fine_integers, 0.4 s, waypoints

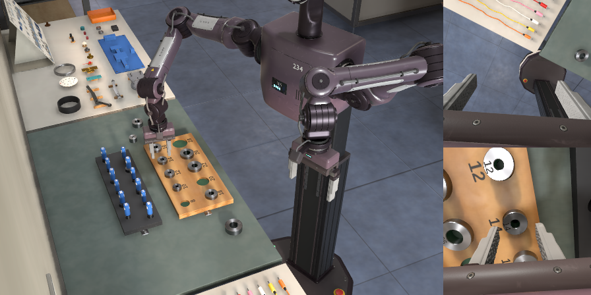R 347 -412 38, 0 0 -100, 87 -50 0, 50. L 429 322 400, 0 0 -100, 0 -100 0, 110. Base. Camera 1320 921 1350, -55 -56 -62, -71 70 -1
34718,-41184,3821,27187,15737,-7,4985,42864,32155,40022,-31403,-3,35,11000,0,0,0

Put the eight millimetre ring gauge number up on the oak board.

33610,-55599,5272,27664,14903,-30,5585,42809,32078,40065,-31412,-4,21,11000,5,-1,-2
